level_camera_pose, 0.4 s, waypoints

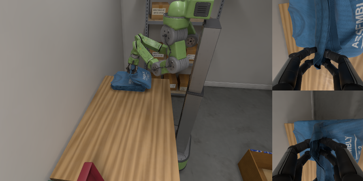R -32 679 1378, -24 97 2, 96 24 -11, 2, tips 19 -9 144, 18 9 144, -18 9 144, -18 -9 144. L -51 679 1206, -24 97 3, 96 24 -11, 2, tips 17 10 145, 18 -8 144, -18 -8 144, -18 10 144. Base. Camera 868, 0 59 81, 100 0 0
R492670595476597502596524489002t500500500i500500500m500500500r500500500 L487670552476597503596524489002t500500500i500500500m500500500r500500500 B500500500

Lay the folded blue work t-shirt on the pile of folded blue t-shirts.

R488674596476597502596524488000t499520489i500470481m500471483r500529483 L483674553476597503597524489000t501479489i500529483m500529482r500470482
